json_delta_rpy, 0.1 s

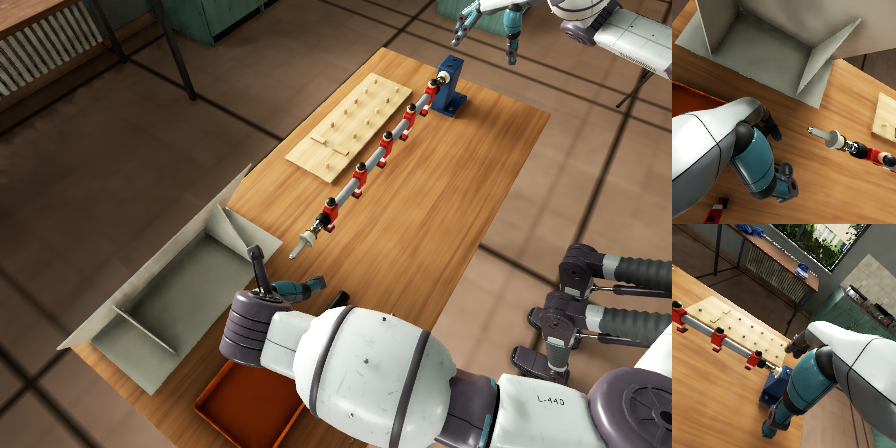R 690 -75 1064, 0 0 -100, 100 0 0, 119, tips 21 -14 152, 30 130 154, 6 130 155. L 719 633 911, -21 -79 -58, -63 -34 70, 27, tips 24 -25 134, 25 -90 135, 8 -55 93. Camera 502 851 1619, 30 -45 -84, -82 -57 1

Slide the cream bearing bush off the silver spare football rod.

{"right": {"position": {"x": 0.0, "y": -0.1, "z": 0.0}}, "left": {"position": {"x": 3.6, "y": -0.5, "z": 1.2}, "rotation": {"roll": -4.0, "pitch": 3.1, "yaw": 3.2}, "thumb": {"thumb_x": -0.1, "thumb_y": 0.6, "thumb_z": -2.3}, "index": {"index_x": -0.9, "index_y": -1.7, "index_z": 0.9}}}
